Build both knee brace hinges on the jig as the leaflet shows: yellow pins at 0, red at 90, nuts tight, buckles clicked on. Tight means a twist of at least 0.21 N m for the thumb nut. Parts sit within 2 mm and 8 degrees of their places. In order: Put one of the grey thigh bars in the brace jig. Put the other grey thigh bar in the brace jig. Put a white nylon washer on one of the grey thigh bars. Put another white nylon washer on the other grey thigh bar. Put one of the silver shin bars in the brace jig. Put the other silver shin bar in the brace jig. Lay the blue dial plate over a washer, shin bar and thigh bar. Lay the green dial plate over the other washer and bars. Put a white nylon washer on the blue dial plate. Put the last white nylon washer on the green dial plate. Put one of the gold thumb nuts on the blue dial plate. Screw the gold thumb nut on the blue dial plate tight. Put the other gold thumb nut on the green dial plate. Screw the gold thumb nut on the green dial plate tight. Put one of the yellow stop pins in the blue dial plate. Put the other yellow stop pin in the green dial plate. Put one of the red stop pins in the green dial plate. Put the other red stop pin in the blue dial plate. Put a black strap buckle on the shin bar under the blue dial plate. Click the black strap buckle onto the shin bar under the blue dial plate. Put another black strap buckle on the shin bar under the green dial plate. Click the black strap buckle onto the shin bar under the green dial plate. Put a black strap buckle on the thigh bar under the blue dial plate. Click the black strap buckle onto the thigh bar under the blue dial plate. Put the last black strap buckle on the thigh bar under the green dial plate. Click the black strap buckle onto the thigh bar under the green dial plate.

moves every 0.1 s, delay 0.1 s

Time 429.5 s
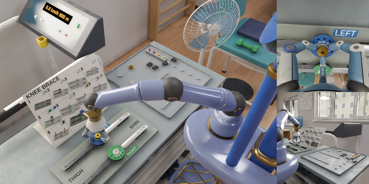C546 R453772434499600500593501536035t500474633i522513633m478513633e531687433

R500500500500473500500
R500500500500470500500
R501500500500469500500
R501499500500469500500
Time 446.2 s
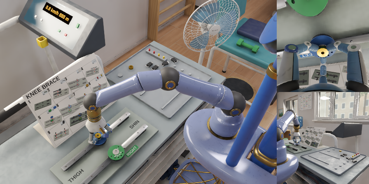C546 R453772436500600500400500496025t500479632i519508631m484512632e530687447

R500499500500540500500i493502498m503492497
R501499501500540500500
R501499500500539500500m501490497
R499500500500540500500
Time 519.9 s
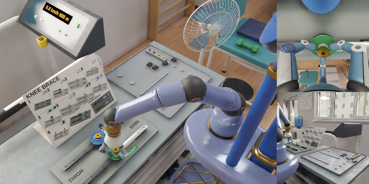C546 R475771414500600500596500529040t500472632i525514632m476514632e547672419

R500500501500485500500
R500499500500470500500
R501499499500463500500
R501500500500460500500
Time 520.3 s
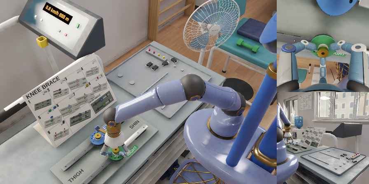C546 R476771414501600500583500556040t500472633i525514632m476514632e547671420

R500500500500458500500
R500500500500457500500
R500500500499455500500
R500500500499454500500
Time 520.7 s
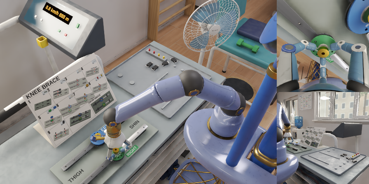C546 R476772415501600500532499595040t500472633i525514632m476514632e546670425

R500499500500453500500
R500500500500451500500
R500500501499451500500
R500500501499450500500
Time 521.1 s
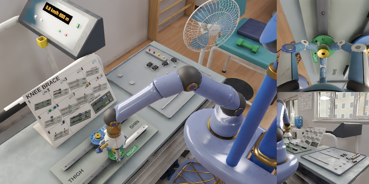C546 R476772416500600500461500592040t500472633i525514632m476514632e545670430

R500499500500449500500
R500500500500449500500
R500500500500449500500
R500500500500449500500
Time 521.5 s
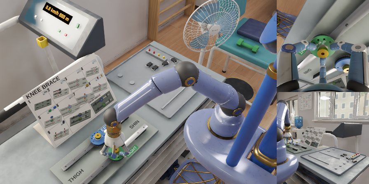C546 R475772416500600500408500538040t500472633i525514632m476514632e543669436

R500500500499449500500
R500500500499449500500
R500499500500449500500
R500499500500450500500
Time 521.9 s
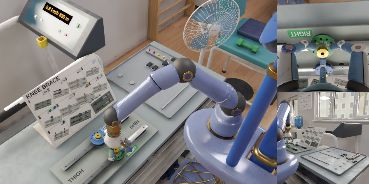C546 R475772416500600500407500463040t500472633i525514632m476514632e542670441

R500500500500450500500
R501500501500451500500
R501500501500453500500
R500500500500453500500
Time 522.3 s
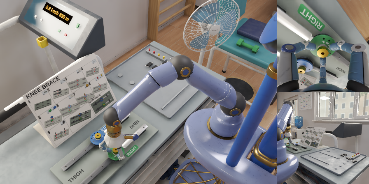C546 R474771416500600500458500409040t500472633i525514632m476514632e540671447

R500500500500454500500
R500499500500456500500
R500499500500458500500
R500500500500459500500
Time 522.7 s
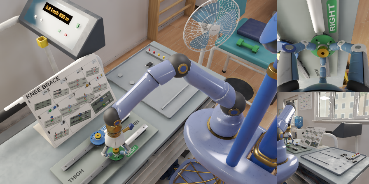C546 R474771415500600500525500403040t500472633i525514632m476514632e538673452

R501500500500461500500
R501500500500465500500
R500500500500479500500
R500500500500493500500
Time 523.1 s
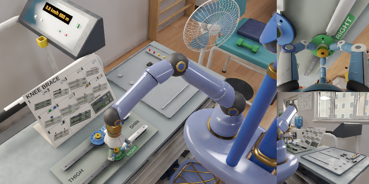C546 R474771415500600500571500430040t500472633i525514632m476514632e537675456

hold
R500499500t500502500i498499500m501499500
Rt500502499i498499499m502499499
Rt500504498i495497498m505497498
Rt500500499i499500500m500499500
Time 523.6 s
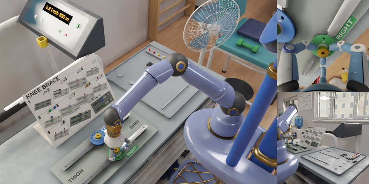C546 R474771415500600500573500432037t500474632i523513632m477513632e537675456

Rt500501499i498499499m502499499
Rt500500501i500500501m500500501
Rt500503501i497498501m503498501
Rt500504501
Rt500504501i497498501m504498501
Rt500504500i496498500m504498500
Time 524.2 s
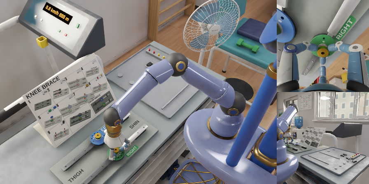C546 R474771415500600500573500432029t500477632i520511632m481511632e537675456

Rt500499500i500499500m501500500
Rt500501499i497498498m503498498
Rt500503497i495497496m505497496
Rt500504497i494497496m506496496
hold
Rm505497497
Rt500503499
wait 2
R500500500500513500500
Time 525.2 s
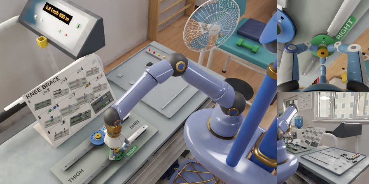C546 R474771415500600500573500432025t500479632i518510632m483510632e537675456

R500500500500526500500
R500499500500532500500
R500499500500534500500
R501500500500535500500
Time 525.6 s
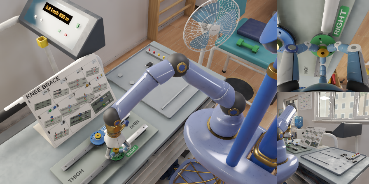C546 R474771415500600500542500409025t500479632i518510632m483510632e538674454

R501500501500536500500
R501500501500537500500
R501500500500538500500
R500500500500540500500
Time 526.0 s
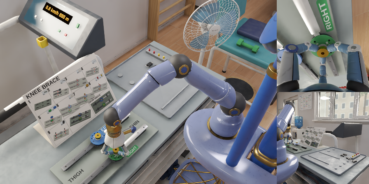C546 R474772416500600500488500401025t500479632i518510632m483510632e539672450

R500500500500541500500
R500500500500541500500
R500500500500542500500
R501499500500542500500
